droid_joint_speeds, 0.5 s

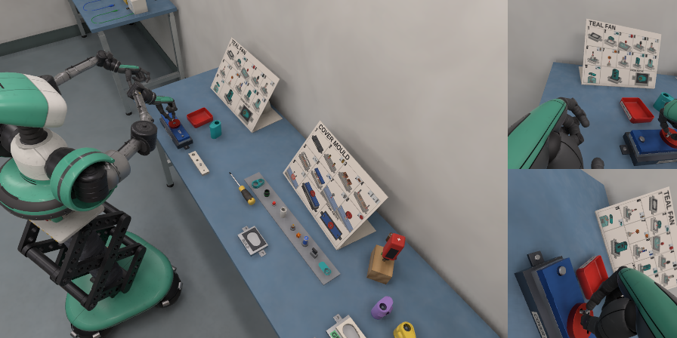R joints 81 -8 -84 48 30 -89 53, 614 26 85, -6 -45 -89, 100 -7 -3, 0, tips 16 36 125, 16 58 125, 7 44 70, -10 41 62, -22 39 56. L joints 81 37 -75 33 136 -65 -22, 666 251 142, -20 -71 -68, -96 27 0, 30, tips 16 -16 107, 16 -78 108, 6 -43 74, -10 -40 66, -22 -39 59. Torso joints 256. Base. Camera -232 -983 1237, 54 34 -77, 55 -84 1

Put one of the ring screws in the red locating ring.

[-0.01, -0.01, 0.00, -0.02, -0.01, 0.01, 0.00, 1.00, 0.000, 0.000, 0.000, 0.000, 0.000, 0.000, 0.000, 0.000, 0.000, 0.000, 0.000, 0.000, 0.000, 0.000, 0.000, 0.00, 0.00, 0.00, 0.00, 0.00, 0.00, 0.00, 0.69, 0.000, 0.000, 0.000, 0.000, 0.000, 0.000, 0.000, 0.000, 0.000, 0.000, 0.000, 0.000, 0.000, 0.000, 0.000, 0.000, 0.000, 0.000, 0.000]
